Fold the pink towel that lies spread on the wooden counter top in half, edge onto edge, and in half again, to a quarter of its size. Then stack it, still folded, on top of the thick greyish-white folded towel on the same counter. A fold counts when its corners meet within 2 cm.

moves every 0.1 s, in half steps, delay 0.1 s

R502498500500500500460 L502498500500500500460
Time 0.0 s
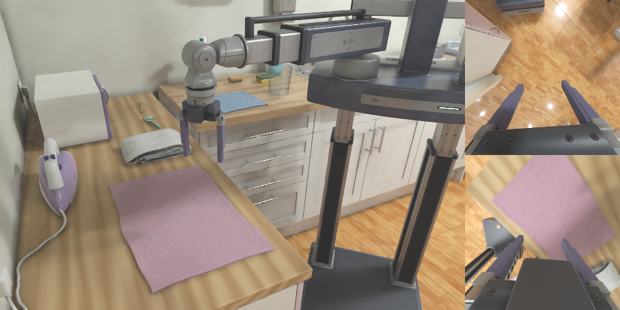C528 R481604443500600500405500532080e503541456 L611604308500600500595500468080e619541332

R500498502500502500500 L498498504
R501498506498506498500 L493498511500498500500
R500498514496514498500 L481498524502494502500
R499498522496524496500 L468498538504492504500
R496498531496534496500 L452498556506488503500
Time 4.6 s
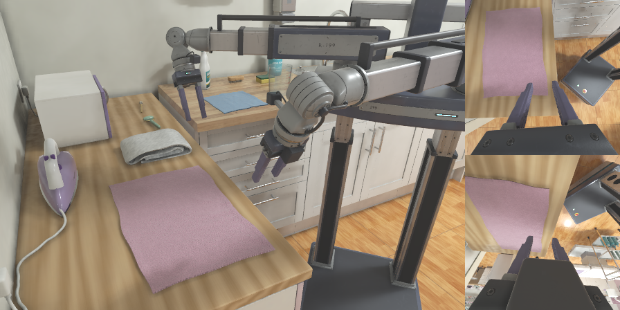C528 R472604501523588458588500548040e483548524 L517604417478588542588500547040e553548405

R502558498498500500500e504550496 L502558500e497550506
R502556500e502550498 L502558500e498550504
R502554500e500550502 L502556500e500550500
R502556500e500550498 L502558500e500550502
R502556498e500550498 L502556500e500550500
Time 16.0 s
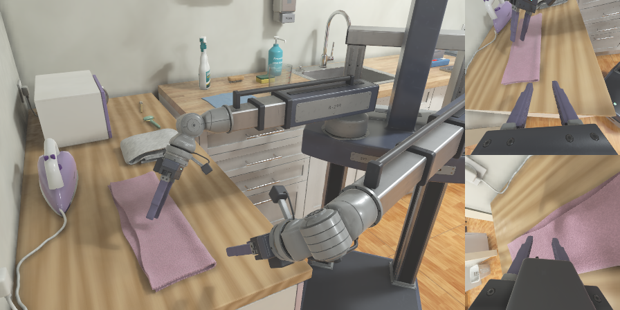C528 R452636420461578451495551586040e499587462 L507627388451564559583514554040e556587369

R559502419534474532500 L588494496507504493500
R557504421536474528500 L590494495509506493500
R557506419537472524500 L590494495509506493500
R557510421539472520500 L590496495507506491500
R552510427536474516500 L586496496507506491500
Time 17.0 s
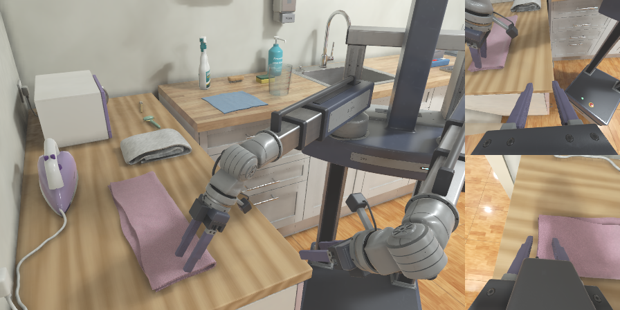C528 R473639389452584473452501588040e519587425 L541626386462563568587500549040e580587364

hold
R502498502500500500500
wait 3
R497504506504500496500 L502498502
R493514511507498489500
R491524511512500480500
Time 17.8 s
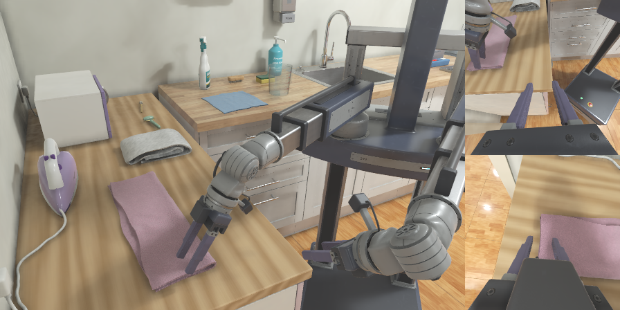C528 R473640390454585475452500588040e517587425 L542626386462563568587500548040e580587364

R495528509515500474500
R498526504517500472500
R500520502515500474500
R502512502510500481500
R502506502507500487487
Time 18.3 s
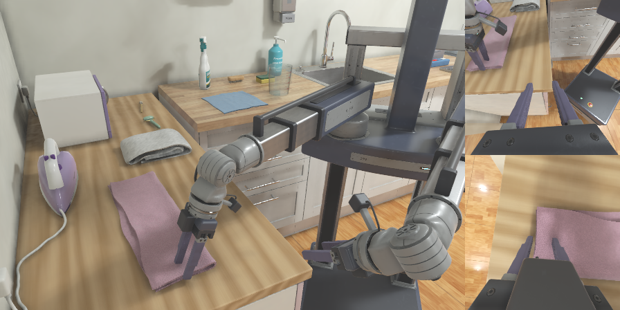C528 R472646391472595485451500587040e506587419 L542626386462563568587500548040e580587364

R500502504
R499500506502500498475
R499500506
R498500504500500498490
R498500504498500498491
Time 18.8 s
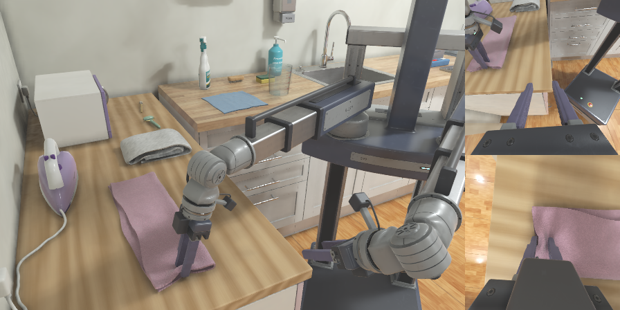C528 R471647393475596487451499587016e504587419 L542626386462563568587500548040e580587364

R498498504498500498492
R497498506498500500492
R495498509500500500492
R497500506500500500495
R497498508
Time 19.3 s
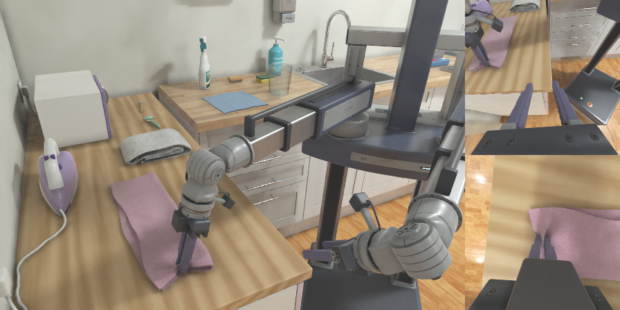C528 R471647394476596487451500587007e503587420 L542626386462563568587500548040e580587364

R497498506492502499500
R497496506483502496500
R497492506473500489500
R497486506466500484500
R497482506463500478500
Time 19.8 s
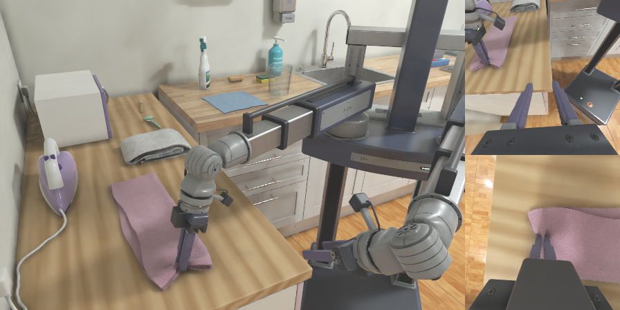C528 R470646395480595475452513587006e500587429 L542626386462563568587500548040e580587364

R495476509465500476500
R493470513465498476500
R490464519463500478500
R486456532461500478500
R477452545463500478500
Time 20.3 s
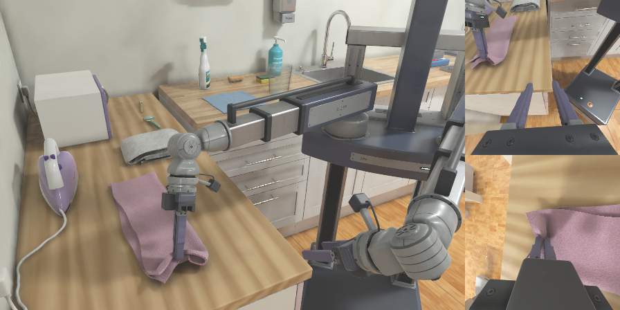C528 R468640398497585448457546578006e490587446 L542626386462563568587500548040e580587364

R464454569468500482500
R454460586474500487500
R447468601481500490500
R444476603487500493500
R442484608491500495500
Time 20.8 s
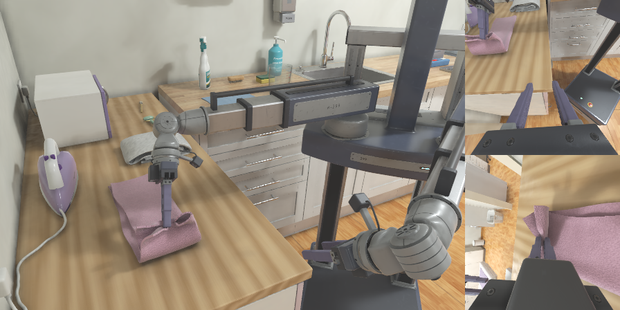C528 R457631419507571430464568564006e476587471 L542626386462563568587500548040e580587364

R442490608
R442494609
R440500610
R440504610504500502500
R440510608508500503500
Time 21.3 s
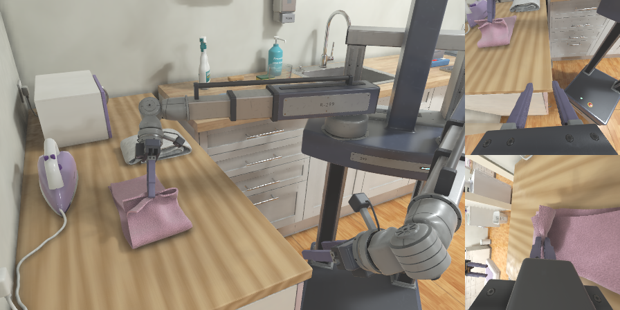C528 R442631446508570429465569563006e462587493 L541626386462563568587500548040e580587364

R445512601511500505500
R454514588511500507500
R467510564509500507500
R481506541506500503500
R492502519504500502500
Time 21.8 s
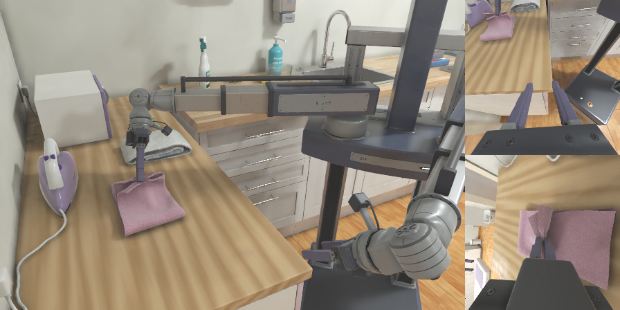C528 R432634464505574433462563568006e454587507 L541626386462563568587500548040e580587364

R499500506
hold
hold
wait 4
R495500513502498502500
R487506528506498503500
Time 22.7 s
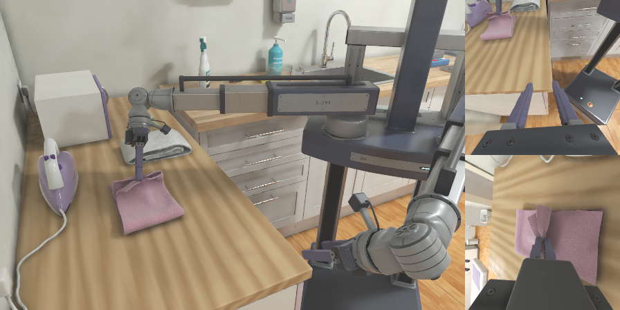C528 R432634465505575434462562568006e454587507 L541626386462563568587500548040e580587364

R474518551515498508500
R467526564522498514500
R471528558526498515500
R479524543524500513500
R489516525517502510500
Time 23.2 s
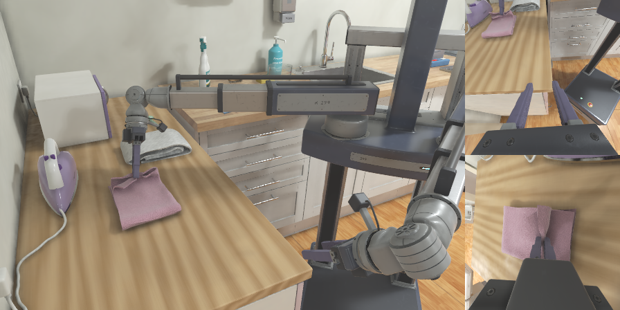C528 R425640478499585447456547576006e451587511 L541626386462563568587500548040e580587364

R496508515511500507540
R499502506506500503540
R498498504502500502540
R498494504498500500540
R498490504494500501500
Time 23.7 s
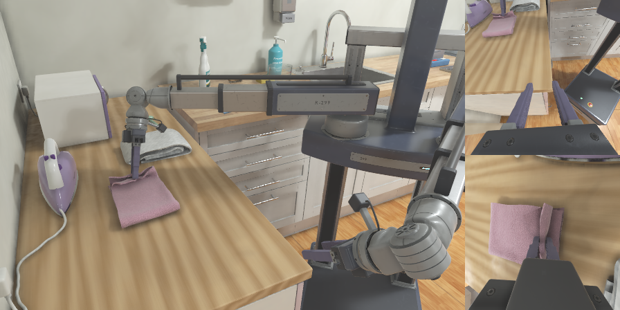C528 R424641480496587451455543578024e451587511 L541626386462563568587500548040e580587364

R500484502489502505500
R502478500485502510500
R504474500486506522500
R502474500490508531500
R502478502497512539500
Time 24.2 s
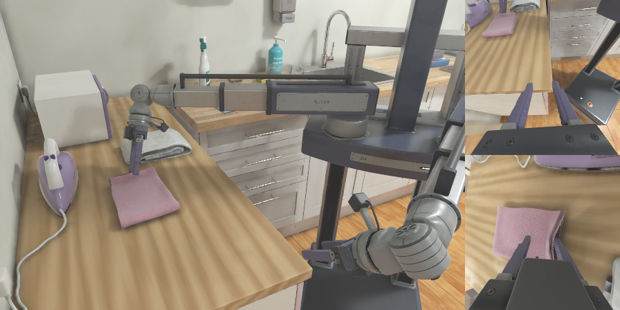C528 R423638481487581443452545575050e459587516 L541626386462563568587500548040e580587364

R498482504505512540500
R497488506512512537500
R495490509518512534500
R495492509519510528500
R499494506517510522500
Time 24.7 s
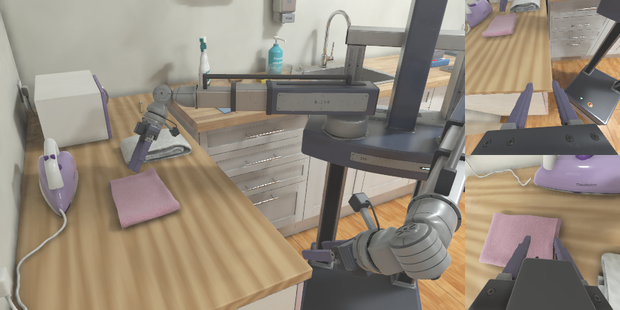C528 R422635482456577453449522583050e475587512 L541626386462563568587500548040e580587364

R498494504512506515500
R500496502509504509500
hold
R502496500502502502500
R502496500
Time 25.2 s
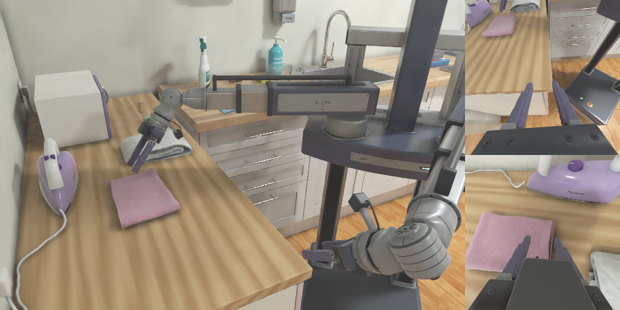C528 R422635483449576460451513586050e479587509 L541626386462563568587500548040e580587364

hold
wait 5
R502506500501500494500
R502514500504498485500
R500526500507498477500
R500532502511498471500
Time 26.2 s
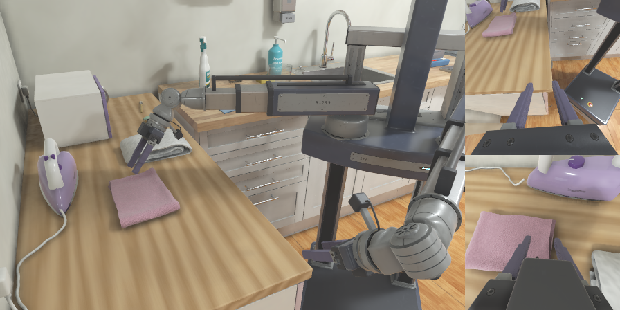C528 R422637483454579461451514586050e475587508 L542626386462563568587500548040e580587364

R502534502514500468500
R502532502516500468500
R502528502517500472500
R500520500515502476500
R502514502512502482500
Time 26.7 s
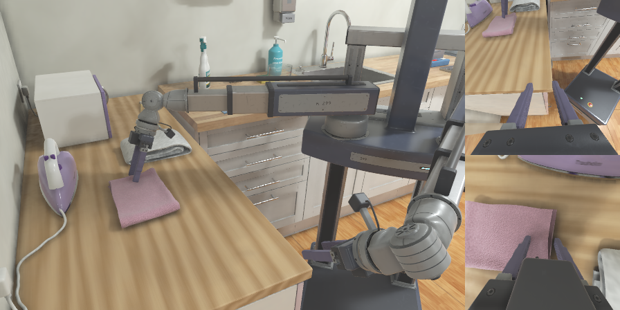C528 R421645483477593472455515588050e461587503 L541626386462563568587500548040e580587364

R502506500509500489488
R504502498505500493500
R504500496502500496475
R505498491499500494500
R505498491497498492468
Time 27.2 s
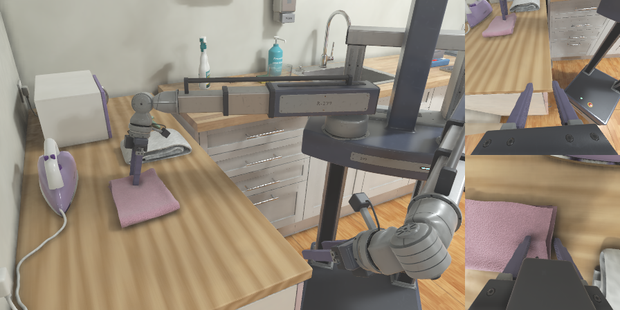C528 R422646483483595475457516589041e457587500 L542626386462563568587500548040e580587364

R505498491495498491500
R505498491495498491490
R503498492497500494491
R503498492498500500492
R505498489498500502492
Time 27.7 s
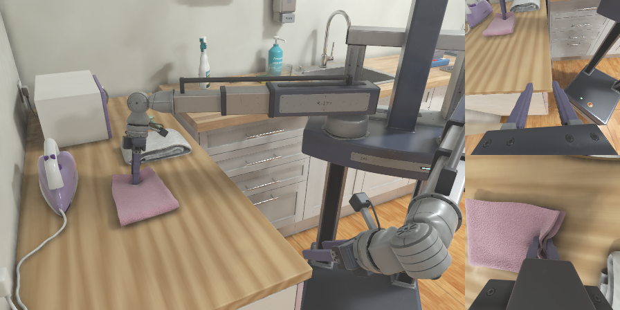C528 R423646481489595471457522588015e455587501 L542626386462563568587500548040e580587364

R505496491498500504493
R503498492500500502494
R503498492500500502494
R503498494500500502494
hold
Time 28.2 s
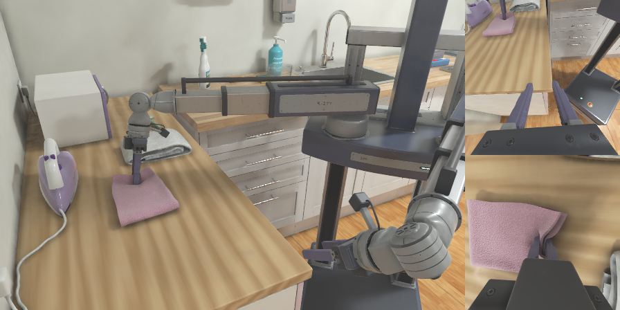C528 R424646480488595471458522588011e456587500 L542626386462563568587500548040e580587364

R502498496
R500498496500498500500
hold
hold
hold
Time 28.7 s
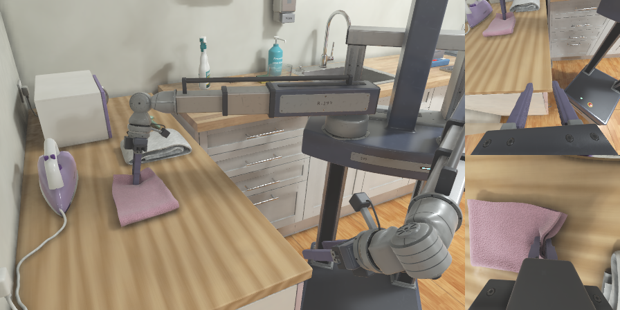C528 R424646480488595470457522588010e456587500 L542626386462563568587500548040e580587364

R500494496 L500496498
R500482496e502484498 L500484498e498484498
R502464496e502468498 L500466498e498468498
R502446496e502454502 L500448500e500454498
R502434498e505448505 L502436500e502448496
R502430500e503448508 L504432500e501448494
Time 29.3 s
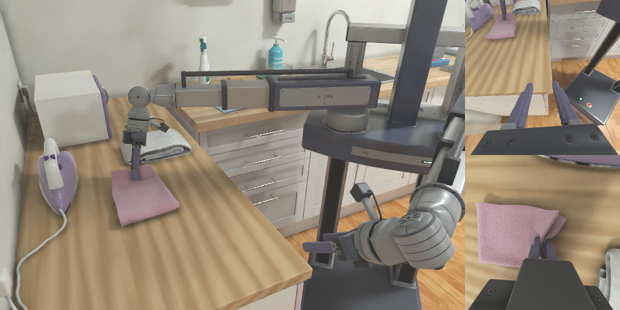C528 R424637479487594470457522588010e457579500 L541616386462562569587500548040e580579364

R502434500e503450506 L504438500e502450496
R502436500e500450502 L502442500e500450500
R502444500e498450498 L502450500e496450502
R502458500e497460494 L502466500e496460504
hold
